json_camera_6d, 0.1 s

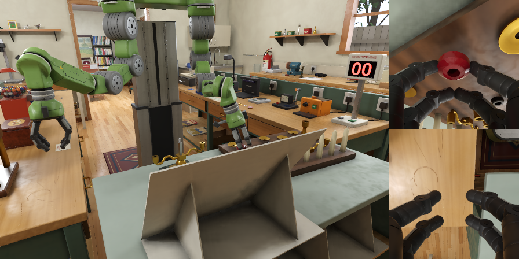R -455 48 772, 2 94 33, 89 -17 42, 29, tips 18 -23 147, 18 22 147, -18 22 147, -18 -22 147. L 206 61 966, 39 88 26, 14 -33 93, 32, tips 18 23 146, 18 -25 146, -18 -6 141, -18 7 141. Base. Camera 1321, -2 -94 -33
{"right": {"position": [-0.455, 0.048, 0.772], "rotation": [-0.452, -0.289, 0.844, 0.892, -0.169, 0.420], "gripper": 0.029, "thumb": [0.018, -0.023, 0.147], "index": [0.018, 0.022, 0.147], "middle": [-0.018, 0.022, 0.147], "ring": [-0.018, -0.022, 0.147]}, "left": {"position": [0.206, 0.061, 0.966], "rotation": [-0.910, 0.329, 0.252, 0.138, -0.331, 0.933], "gripper": 0.032, "thumb": [0.018, 0.023, 0.146], "index": [0.018, -0.025, 0.146], "middle": [-0.018, -0.006, 0.141], "ring": [-0.018, 0.007, 0.141]}, "base": [0.000, 0.000, 0.000]}

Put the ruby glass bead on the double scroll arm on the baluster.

{"right": {"position": [-0.455, 0.048, 0.772], "rotation": [-0.452, -0.289, 0.844, 0.892, -0.169, 0.420], "gripper": 0.030, "thumb": [0.018, -0.023, 0.146], "index": [0.018, 0.023, 0.147], "middle": [-0.018, 0.023, 0.147], "ring": [-0.018, -0.023, 0.147]}, "left": {"position": [0.206, 0.052, 0.963], "rotation": [-0.911, 0.328, 0.250, 0.136, -0.333, 0.933], "gripper": 0.017, "thumb": [0.018, 0.010, 0.143], "index": [0.018, -0.006, 0.141], "middle": [-0.018, -0.007, 0.142], "ring": [-0.018, 0.008, 0.142]}, "base": [0.000, 0.000, 0.000]}
